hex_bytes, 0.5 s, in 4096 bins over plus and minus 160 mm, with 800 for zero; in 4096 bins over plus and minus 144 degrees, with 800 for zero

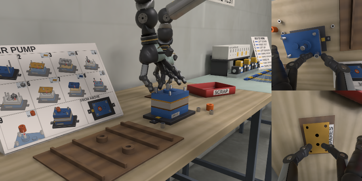R 136 217 1178, 0 100 0, 74 0 -67, 24, tips 0 -22 145, 23 103 129, 0 20 147, -23 102 129. L 69 169 851, 14 99 0, -80 11 -59, 22, tips 0 20 145, 23 -102 129, 0 -19 147, -23 -103 129. Base. Camera 287, 0 21 98, 100 1 0

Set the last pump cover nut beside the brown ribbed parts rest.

800800800800800800CE78008008008008008008008008008008008008027FC800800800800FFF80079D8018007F27F28008857D88007F27F2800800800
